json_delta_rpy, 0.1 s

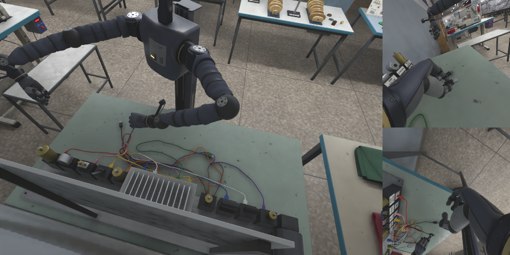R 656 -242 154, -24 91 -34, 9 -33 -94, 10, tips 18 29 107, 18 65 108, 6 43 74, -10 41 66, -22 40 59. L 404 104 60, -6 -47 -88, -55 75 -36, 1, tips 16 -35 124, 16 -56 125, 6 -45 63, -10 -42 56, -22 -41 51. Base. Camera 684 677 862, -46 -34 -82, -65 76 5

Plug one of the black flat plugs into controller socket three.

{"left": {"position": {"x": -1.6, "y": 1.8, "z": -0.2}, "rotation": {"roll": -0.3, "pitch": 0.0, "yaw": -0.5}, "grip": 0.00}}
